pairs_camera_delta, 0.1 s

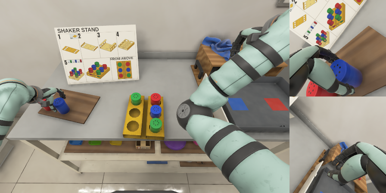R 291 -128 423, 1 55 84, 5 -84 54, 12, tips 13 27 104, 17 52 106, 3 52 105. L -392 30 605, 0 65 76, -6 76 -65, 63, tips 13 -1 105, 17 -77 105, 4 -77 105. Base. Head 0 42. Camera 1368, 0 -65 -76

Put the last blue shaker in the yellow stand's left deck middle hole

R: position x=+0 y=+0 z=+0 rotation rx=-0.1 ry=+0.0 rz=+0.0 grip=+1 thumb thumb_x=+0 thumb_y=-1 thumb_z=+0 index index_x=+0 index_y=+0 index_z=-1 middle middle_x=+0 middle_y=+1 middle_z=+0 | L: position x=+0 y=+0 z=+0 grip=-12 thumb thumb_x=+0 thumb_y=-8 thumb_z=+0 index index_x=+0 index_y=+8 index_z=+0 middle middle_x=+0 middle_y=+8 middle_z=+0 | base forward=+0 left=+0 turn_left=+0.0
